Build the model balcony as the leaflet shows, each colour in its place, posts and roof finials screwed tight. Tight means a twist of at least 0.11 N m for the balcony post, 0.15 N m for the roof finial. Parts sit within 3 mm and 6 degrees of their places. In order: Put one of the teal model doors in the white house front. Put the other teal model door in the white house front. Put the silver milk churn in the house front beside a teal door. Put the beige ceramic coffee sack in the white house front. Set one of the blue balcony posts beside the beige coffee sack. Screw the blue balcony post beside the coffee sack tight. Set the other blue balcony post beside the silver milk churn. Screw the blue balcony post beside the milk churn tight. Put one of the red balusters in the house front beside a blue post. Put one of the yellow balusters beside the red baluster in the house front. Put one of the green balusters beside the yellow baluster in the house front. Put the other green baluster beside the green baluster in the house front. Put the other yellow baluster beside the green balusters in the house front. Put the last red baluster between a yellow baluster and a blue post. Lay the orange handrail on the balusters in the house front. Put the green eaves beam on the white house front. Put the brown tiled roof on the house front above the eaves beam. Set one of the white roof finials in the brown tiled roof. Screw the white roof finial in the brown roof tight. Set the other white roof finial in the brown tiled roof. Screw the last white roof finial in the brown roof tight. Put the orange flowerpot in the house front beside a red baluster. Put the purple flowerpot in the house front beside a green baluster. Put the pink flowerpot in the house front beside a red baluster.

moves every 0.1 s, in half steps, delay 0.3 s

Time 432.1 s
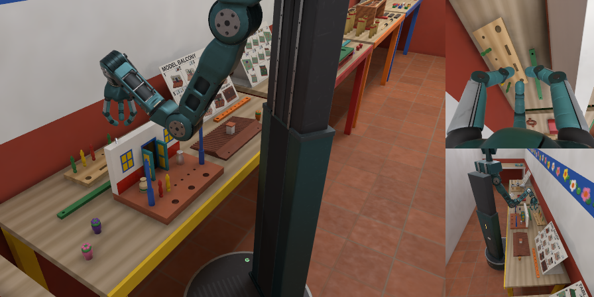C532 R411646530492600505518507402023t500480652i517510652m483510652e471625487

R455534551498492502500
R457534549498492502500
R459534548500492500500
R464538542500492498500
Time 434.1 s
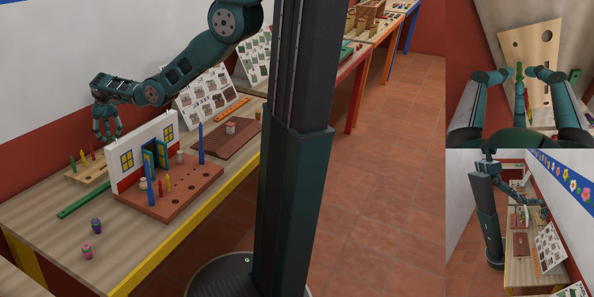C532 R390675554497600496534497406023t500480652i517510652m483510652e453607505

Rt500504500i496498500m504497500
Rt500504500i496498500m504497500
Rt500504500i496497500m505497500
Rt500502499i496498498m504498498
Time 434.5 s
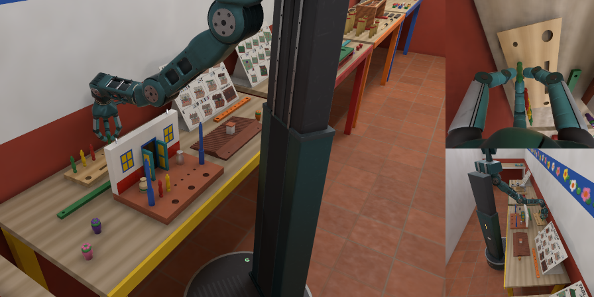C532 R390675554497600496534497406013t500485652i513508652m487508653e453607505

Rt500506496i491495494m509495494
Rt500510494i487492491m513492491
hold
hold
hold
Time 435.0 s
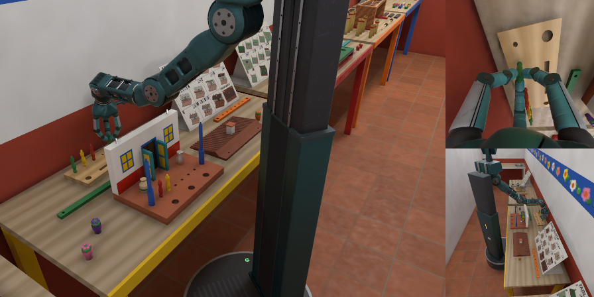C532 R390675554497600496534497406008t500487652i511506652m489506652e453607505

hold
R500492500
R500482500
R500472498
R502464498502500502500
R505454493506502501500
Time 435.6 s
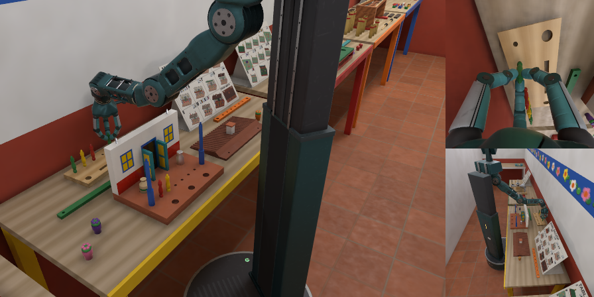C532 R390674554497600496534497406008t500488652i511506652m490506652e453607505

R511448489508504501500
R518446482510504499500
R526444475512504499500
R533444469512504499500
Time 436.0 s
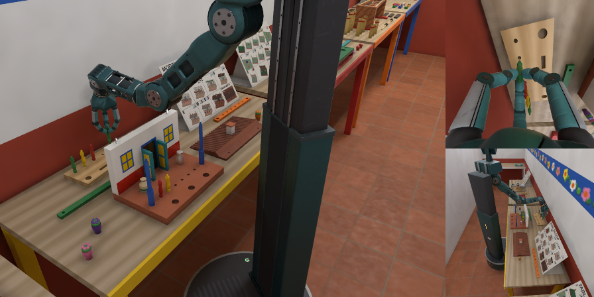C532 R390667554496600498534500406008t500488652i511506652m490506652e455609503

R539446466510506497500
R545448463508506497500
R546452461508504495500
R546458457510504495500
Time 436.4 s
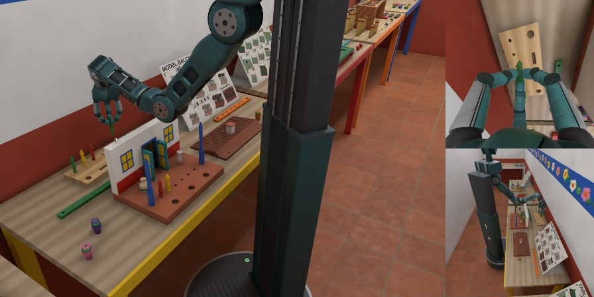C532 R396655549496600507531508405008t500488652i511506652m490506652e460616497

R548460457510504495500
R550458457509504493500
R550456459509504493500
R550458459512504495500
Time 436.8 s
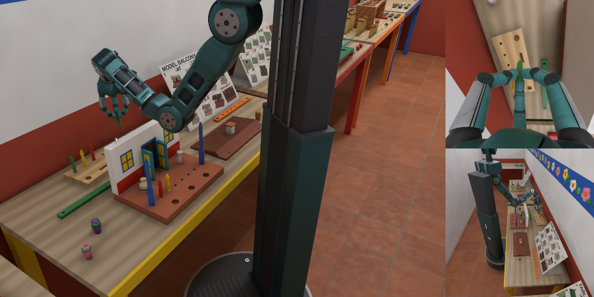C532 R406644541498599515527515405008t500488652i511506652m490506652e464621491

R552460461514502495500
R553460463514504495500
R554462460514506497500
R556468458512506497500
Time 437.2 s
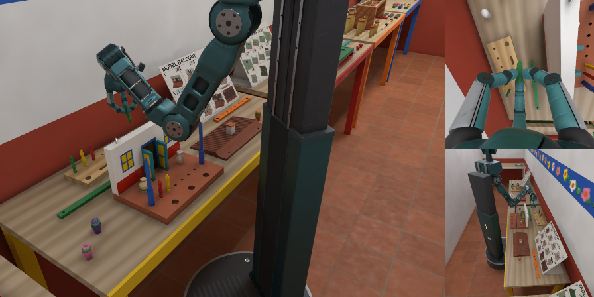C532 R418633531502597524525523406007t500488652i511506652m490506652e469624485

R558472456512506497500
R558480452510506499500
R557492450508506501500
R556512454504506504500
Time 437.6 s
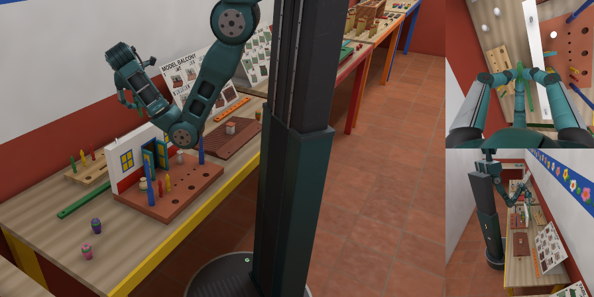C532 R431626522504594533522532408007t500488652i510506652m490506652e473627479

R550532459499506506500i489492493m512492492
R540548462493504509500
R529558467489502507500
R523562470487502507500
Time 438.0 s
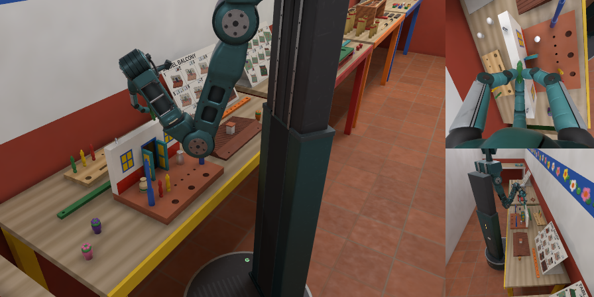C532 R443626512503593538517537409007t500488652i510506652m490506652e482631473

R521564472484504506500
R522568474480506506500i489492493m512492492
R523568474478508504500i489492493m512492492
R528566475478510504500i489492493m512492492
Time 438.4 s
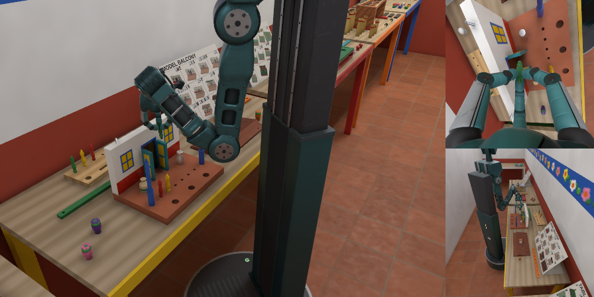C532 R449637505498595531513531406007t500488652i510506652m490506652e499634472

R528564475478514504500i489492493m512492492
R526560477478516502500i489492493m512492492
R522554482478518500500i489492493m512492493
R517546486482518500500i489492493m512492493
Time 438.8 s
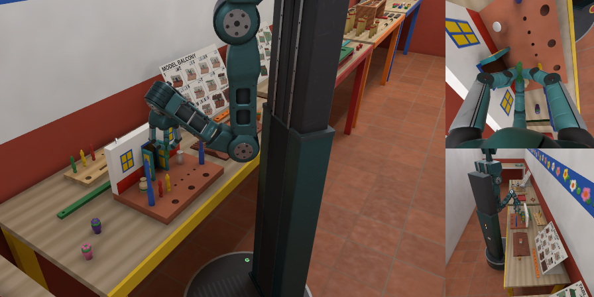C532 R455654498496599515505515401007t500488652i510506652m490506652e513634472

R511538491486514499500i489492493m512492493
R506528495492510501500i489492493m512491492
R504520498496506500500i489492493m512491492
R502510500i489492493m512491492
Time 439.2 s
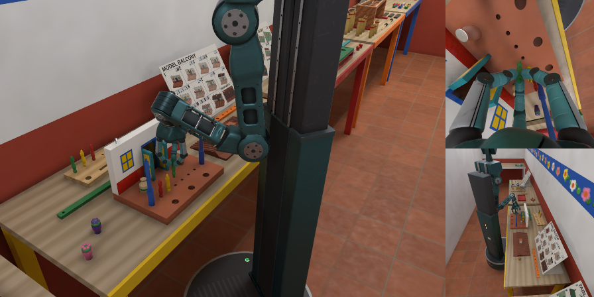C532 R459665494496600501492501400007t500488652i510506652m490506652e520633471

Ri489492493m512491492
Ri489492493m512491493
Ri489492493m511491493
Ri489492493m511491493
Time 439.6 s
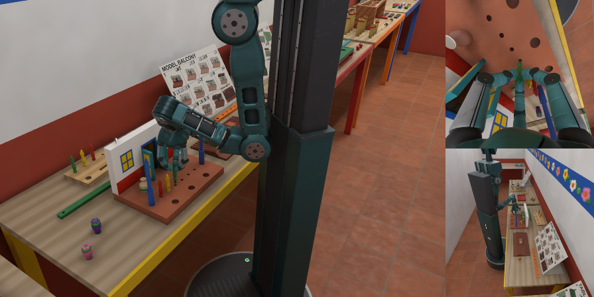C532 R460669493496600498488498401007t500488652i510506652m490506652e522633470

R500502500i489492493m512491492
R500506500i489492493m512491492
R502508500i489492494m511491493
R502506500t500510495i489492494m511491493
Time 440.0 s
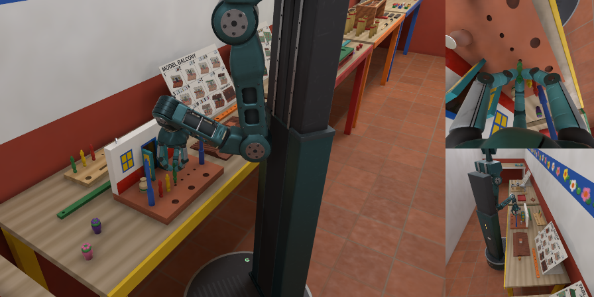C532 R460669493496600498488498401007t500488652i510506652m490506652e522633470

R500504500i489492494m511491493
Ri489492493m511491493
Ri489492493m511491493
Ri489491493m511491493
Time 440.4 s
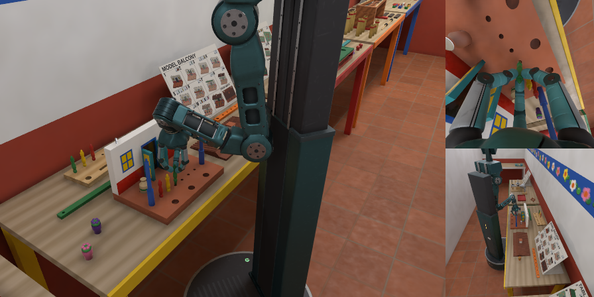C532 R460670493496600498488498401007t500488652i510506652m490506652e523633470

Ri490492493m511491493
R500500498i490491493m511491493
R502498498i490491493m511491493
Ri490491493m511491493
Ri490491493m511491493
Ri490491493m511491493
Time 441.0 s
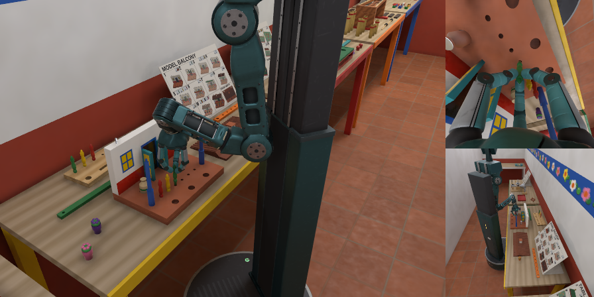C532 R460670493496600498488498401007t500488652i510506652m490506652e523633470

Ri490491493m511491493
Ri490491494m511491493
Ri490491494m511491493
Ri490491494m511491493
R500502500i490491493m511491493
R500504500i490491493m511491493
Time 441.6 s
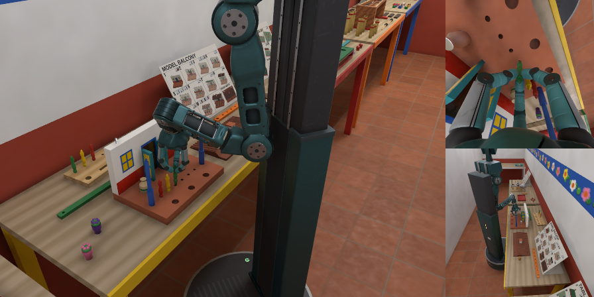C532 R460670493496600498488498401007t500488652i510506652m490506652e523633470

R500504500i490491493m511490493
R500504498i490491493m511490493
R500504498i490491493m511490493
R500504500i490491493m511490493
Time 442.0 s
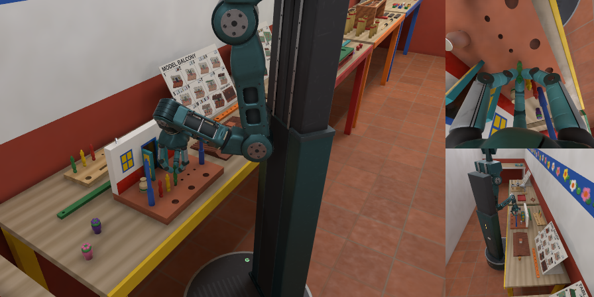C532 R460670493496600498488498401007t500488652i510506652m490506652e523633470

R500506500i490491494m511490493
R500506500i490491494m511490493
R500506500i490491494m511490493
R500506500i490491493m511490493
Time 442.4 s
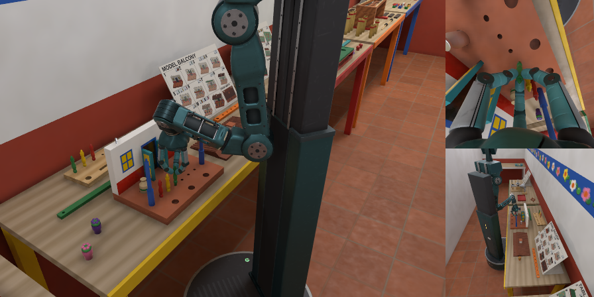C532 R460671493496600498488498401007t500488652i510506652m490506652e523632470

R498506498i490491493m511490493
R498504498i490491493m511490493
R498504500i490491493m511490493
R500506500i490491494m511490493
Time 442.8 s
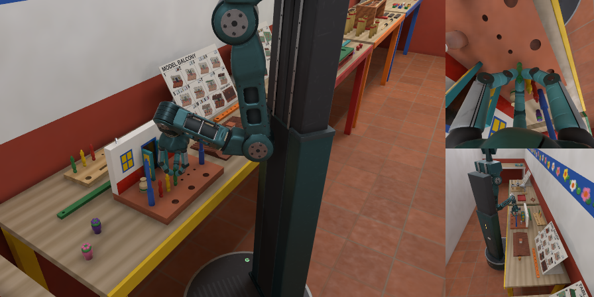C532 R460673493496600498488498401007t500488652i510506652m490506652e524632470

R500506500i490491494m511490493
R500506500i490491494m511490493
R500506500i490491494m511490493
R500500500i490491494m511490493
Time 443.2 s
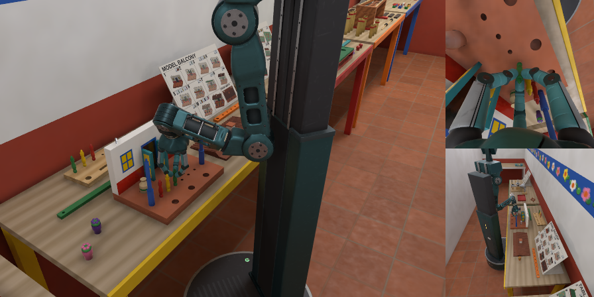C532 R460674493496600498488498401007t500488652i510506652m490506652e524632470

Ri490491494m511490493
R500500500i490491493m511490493
Ri490491493m511490493
Ri490491493m511490493
Ri490491494m511490493
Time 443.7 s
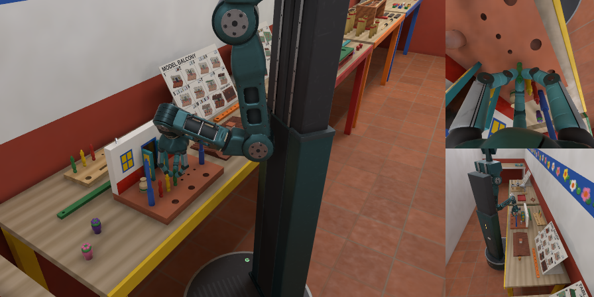C532 R460674493496600498488498401007t500488652i510506652m490506652e524632470

Rt500505498i495495497m505495497
Rt500499500i499500500m501500500
Ri501500500m499500500
Rt500499500i501501500m499501500
Rt500498499i502501499m498501499
Rt500497500i502501500m498501500
Rt500497500i502501500m498501500
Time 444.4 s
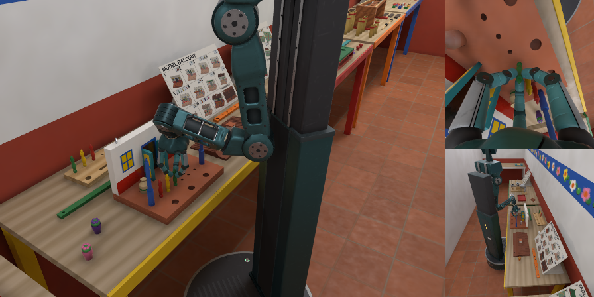C532 R460674493496600498488498401011t500486652i512507652m488507653e524632470

Rt500499500i502501500m497502500
Rt500499500i502501500
Ri502501500
Rt500499501
hold
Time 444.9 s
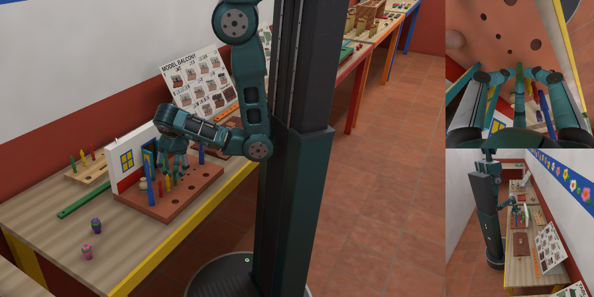C532 R460674493496600498488498401017t500483652i514508652m485508652e524632470

hold
R500492500
R500480502
R498468502502496500500
R496458500504492502500
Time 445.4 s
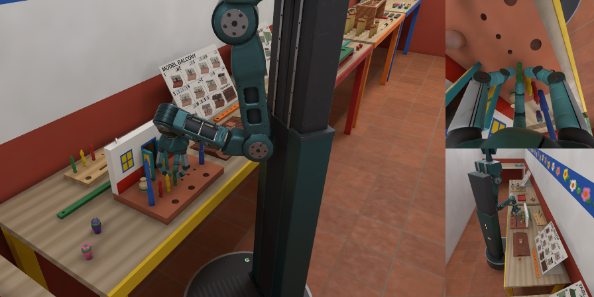C532 R460674493496600498488498401019t500482653i516509652m484509652e524632470

R486448501506486503500
R474442505511480505500
R465438508511478507500
R457438508511478507500
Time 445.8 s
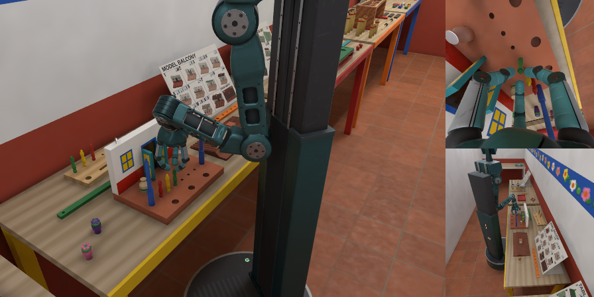C532 R459667493495600500492499400020t500482653i516509652m484509652e522633471

R449438513511480505500
R445440515511482505500t500498500i502501500m498501500
R445442515508484503500
R443444516508484503500
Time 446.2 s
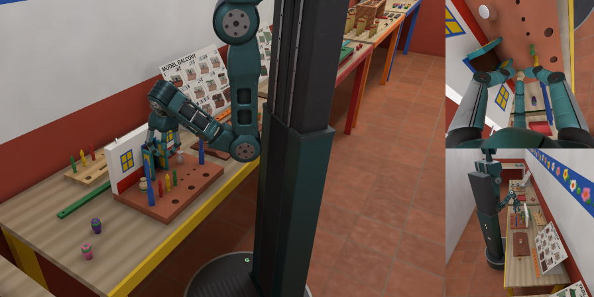C532 R452654495490599506507507401020t500482653i516509652m484509652e514634472

R436452518508484501500
R430460519506484499500
R425474517504484498500
R423488516504484496500
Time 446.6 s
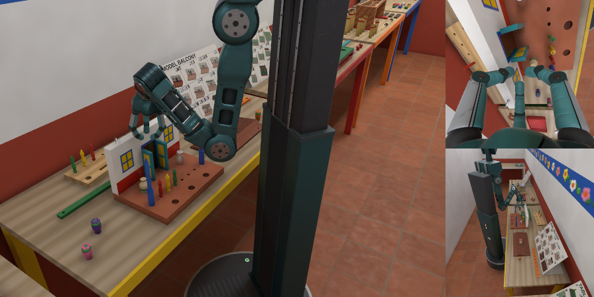C532 R438640499486598512521515403023t500480653i517510652m483510652e497634472

R421504516501484494500
R421518516497486492500
R423528516495488492500
R425532515495488494500
